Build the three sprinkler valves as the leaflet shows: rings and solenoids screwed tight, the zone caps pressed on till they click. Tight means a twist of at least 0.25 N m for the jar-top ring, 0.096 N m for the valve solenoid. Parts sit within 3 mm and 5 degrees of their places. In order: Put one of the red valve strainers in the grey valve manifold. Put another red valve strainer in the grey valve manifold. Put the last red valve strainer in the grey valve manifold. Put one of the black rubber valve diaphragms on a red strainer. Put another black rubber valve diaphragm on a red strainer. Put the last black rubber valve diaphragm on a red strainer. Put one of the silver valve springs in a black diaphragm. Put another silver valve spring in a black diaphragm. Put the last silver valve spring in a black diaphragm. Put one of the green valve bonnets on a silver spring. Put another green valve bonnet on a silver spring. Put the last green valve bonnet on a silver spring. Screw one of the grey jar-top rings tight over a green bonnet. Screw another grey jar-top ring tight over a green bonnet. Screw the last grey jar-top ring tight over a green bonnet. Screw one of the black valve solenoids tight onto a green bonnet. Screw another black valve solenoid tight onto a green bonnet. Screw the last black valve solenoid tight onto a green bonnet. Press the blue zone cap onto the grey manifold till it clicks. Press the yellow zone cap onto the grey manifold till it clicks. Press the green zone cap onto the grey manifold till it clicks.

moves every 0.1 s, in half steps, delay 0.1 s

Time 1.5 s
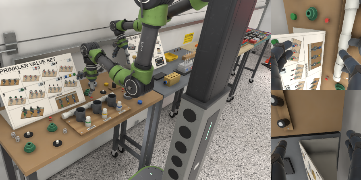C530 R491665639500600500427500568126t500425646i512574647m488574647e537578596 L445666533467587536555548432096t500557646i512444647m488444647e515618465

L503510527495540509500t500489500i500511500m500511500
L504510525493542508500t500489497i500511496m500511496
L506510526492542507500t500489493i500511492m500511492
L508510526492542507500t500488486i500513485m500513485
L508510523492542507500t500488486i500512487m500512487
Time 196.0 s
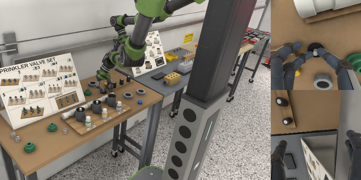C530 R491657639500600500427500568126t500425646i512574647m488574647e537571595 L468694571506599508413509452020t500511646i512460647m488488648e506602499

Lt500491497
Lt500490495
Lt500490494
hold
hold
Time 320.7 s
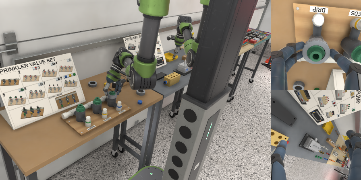C530 R582635644492571570492429570126t500425646i512574647m488574647e594610536 L484677535500600500431500427052t500537646i512468647m488468647e518610465

Lt500485497i500509498
L501498498500508500500
L501498498500516500500m500510498
L501500498500528500500i500510498
L501500498500538500500
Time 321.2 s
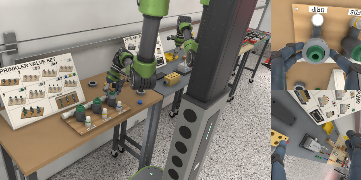C530 R582635644492571570492429570126t500425646i512574647m488574647e594610536 L484677535500600500428500431050t500535645i512468646m488468646e518610464

L501500498500544500500
L501502498500548500500
L501500498500548500500
L501500498500550500500
L501500498502550501500
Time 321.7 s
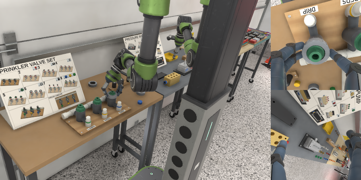C530 R582635644492571570492429570126t500425646i512574647m488574647e594610536 L484677535500600500411500453050t500535645i512468646m488468646e519610460

L501500498502550501500
L501500498502548501500
L501500498500548500500
L501500498500548500500
L503500499500548500500
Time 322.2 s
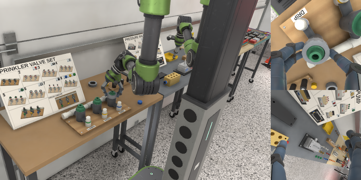C530 R582635644492571570492429570126t500425646i512574647m488574647e594610536 L484677535500600500401500490050t500535645i512468646m488468646e521610453

L503500499502548501500
L503500499502548501500
L503500499502550501500
L503500499500550500500
L503500499500548500500
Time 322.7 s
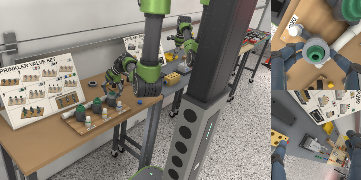C530 R582635644492571570492429570126t500425646i512574647m488574647e594610536 L484677535500600500402500521050t500535645i512468646m488468646e522609448

L503500499501548498500
L503500499503548499500
L503500499503548499500
L504500498502548501500
L504502498500548500500
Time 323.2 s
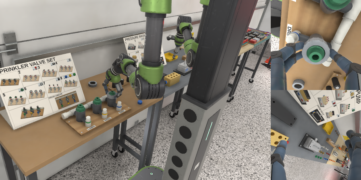C530 R582635644492571570492429570126t500425646i512574647m488574647e594610536 L484677535500600500417500556050t500535645i512468646m488468646e525608443

L504502498500550500500
L504502498500548500500
L504502498501542498500
L504502498501532498500
L504502498501520498500
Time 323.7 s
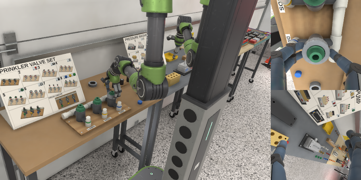C530 R582635644492571570492429570126t500425646i512574647m488574647e594610536 L484677535500600500437500578050t500535645i512468646m488468646e527608442

hold
hold
hold
hold
L505498499t500490498i500507499m500507499
L504494498498496499500t500496500i500502500m500502500
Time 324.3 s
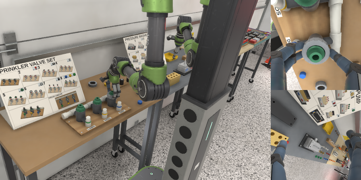C530 R582635644492571570492429570126t500425646i512574647m488574647e594610536 L484677535500600500445500583050t500535645i512468646m488468646e527608442

L504494498500484500500t500501500i500499500m500499500
L504494498500466500500t500502500i500498500m500498500
L504496498500438500500t500503500i500497500m500497500
L502498497500414500500t500503500i500496500m500496500
L499500497500392500500t500507500i500492500m500492500
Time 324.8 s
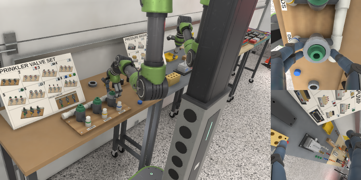C530 R582635644492571570492429570126t500425646i512574647m488574647e594610536 L484677535501600500428501569057t500539646i512465646m488466647e526608442

L497498501500378500500m500493500
L497498501499370502500t500503500
L498498503499368502500
L499498502499370502500t500499500
L500498500499376502500m500499500
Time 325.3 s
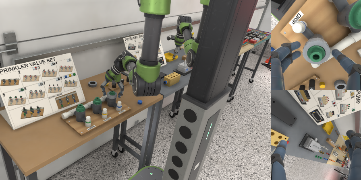C530 R582635644492571570492429570126t500425646i512574647m488574647e594610536 L484677535501600501400501490069t500544646i512458646m488458647e521610451

L500496500497394501500
L501498498497416501500
L499498497498440499500
L499498497498460499500
L499500497498476499500
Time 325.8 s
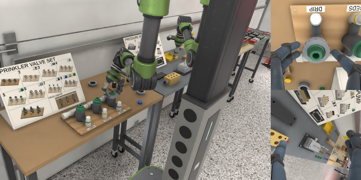C530 R582635644492571570492430571126t500425646i512574647m488574647e594610536 L484676535500600501426500432069t500544646i512458646m488458647e518610463

hold
L501500498500496500500
L501498498
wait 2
Lt500492500i500508500m500508500
Lt500488500i500512500m500512500
